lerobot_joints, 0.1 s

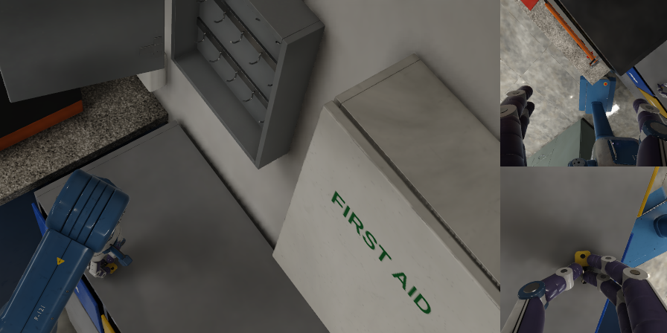R joints 144 19 125 -47 -24 -118, 431 -288 20, -1 -4 -100, -88 48 -1, 2, tips 0 -10 145, 12 12 147, -12 6 146. L joints 156 0 49 0 -107 90, 550 224 482, 0 0 -100, 0 -100 0, 126, tips 0 75 145, 12 -74 147, -12 -74 147. Torso joints 755. Camera -137 -540 1502, 51 -1 -86, 17 -98 11
{"right_j1.pos": 143.8, "right_j2.pos": 19.0, "right_j3.pos": 124.7, "right_j4.pos": -47.1, "right_j5.pos": -24.0, "right_j6.pos": -118.3, "right_grip.pos": 2, "right_thumb_x.pos": 0.0, "right_thumb_y.pos": -10.3, "right_thumb_z.pos": 144.9, "right_index_x.pos": 11.5, "right_index_y.pos": 12.3, "right_index_z.pos": 147.1, "right_middle_x.pos": -11.5, "right_middle_y.pos": 5.8, "right_middle_z.pos": 145.7, "left_j1.pos": 156.5, "left_j2.pos": 0.0, "left_j3.pos": 48.6, "left_j4.pos": 0.0, "left_j5.pos": -107.0, "left_j6.pos": 90.0, "left_grip.pos": 100, "left_thumb_x.pos": 0.0, "left_thumb_y.pos": 75.1, "left_thumb_z.pos": 145.4, "left_index_x.pos": 11.5, "left_index_y.pos": -74.1, "left_index_z.pos": 146.5, "left_middle_x.pos": -11.5, "left_middle_y.pos": -74.1, "left_middle_z.pos": 146.5, "t1.pos": 754.8}

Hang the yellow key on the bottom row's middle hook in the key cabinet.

{"right_j1.pos": 146.4, "right_j2.pos": 14.0, "right_j3.pos": 125.6, "right_j4.pos": -45.6, "right_j5.pos": -25.0, "right_j6.pos": -119.6, "right_grip.pos": 0, "right_thumb_x.pos": 0.0, "right_thumb_y.pos": 6.3, "right_thumb_z.pos": 136.2, "right_index_x.pos": 11.5, "right_index_y.pos": -3.0, "right_index_z.pos": 140.8, "right_middle_x.pos": -11.5, "right_middle_y.pos": -4.4, "right_middle_z.pos": 140.5, "left_j1.pos": 156.6, "left_j2.pos": 0.1, "left_j3.pos": 48.9, "left_j4.pos": -0.1, "left_j5.pos": -106.9, "left_j6.pos": 89.9, "left_grip.pos": 100, "left_thumb_x.pos": 0.0, "left_thumb_y.pos": 75.1, "left_thumb_z.pos": 145.4, "left_index_x.pos": 11.5, "left_index_y.pos": -74.1, "left_index_z.pos": 146.5, "left_middle_x.pos": -11.5, "left_middle_y.pos": -74.1, "left_middle_z.pos": 146.5, "t1.pos": 754.9}
